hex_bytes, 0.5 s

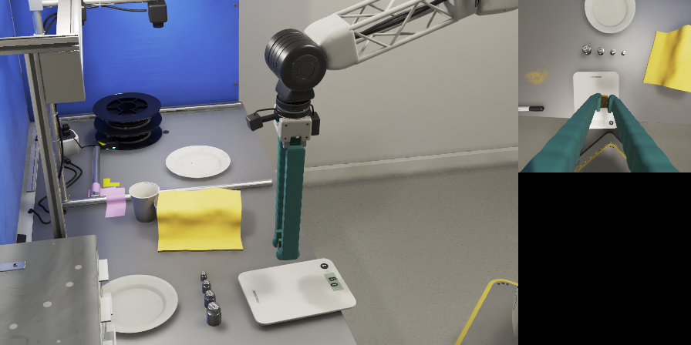R 72 883 1190, 0 100 2, -16 -2 99, 16. Camera 1005, 1 51 86, 100 -2 0

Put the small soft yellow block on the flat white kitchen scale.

7D76DBB2F800800800EAC
